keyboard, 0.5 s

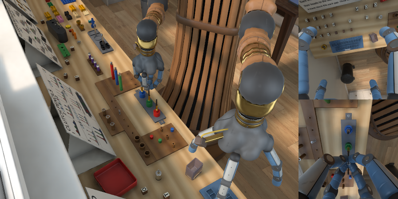R -20 882 943, 0 100 0, 96 0 -27, 3, tips 0 -11 179, 13 0 179, 0 11 179, -10 0 178. L 204 660 405, 0 100 0, -89 0 45, 195, tips 0 110 179, 110 0 179, 0 -110 179, -110 0 179. Camera 1020, -1 72 70, 100 2 0

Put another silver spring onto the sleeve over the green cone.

R> a1 f8 x3 middle 1 -1 0 ring -1 0 1
